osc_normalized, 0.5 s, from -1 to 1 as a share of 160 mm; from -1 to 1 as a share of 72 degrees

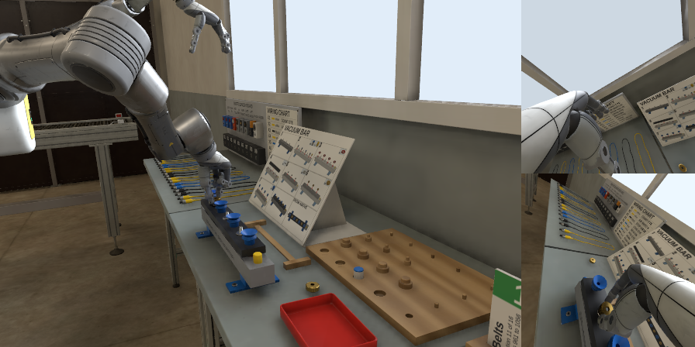R 518 -309 97, 0 -1 -100, 82 57 0, 12, tips 15 32 134, 16 70 135, 7 49 68, -11 47 60. L 674 -30 506, 0 0 -100, -100 0 0, 104, tips 9 10 133, 25 -112 135, 6 -113 135, -11 -113 131. Camera 85 -1242 415, 51 82 -24, 84 -54 -5

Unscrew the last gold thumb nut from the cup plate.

[-0.001, 0.000, 0.000, 0.002, 0.001, 0.029, 0.73, -0.003, -0.084, 0.018, -0.012, 0.081, 0.015, 0.000, 0.000, 0.000, 0.000, 0.000, 0.000, 0.000, 0.000, 0.000, 0.000, 0.000, 0.000, -1.00, 0.000, 0.000, 0.000, 0.000, 0.000, 0.000, 0.000, 0.000, 0.000, 0.000, 0.000, 0.000]
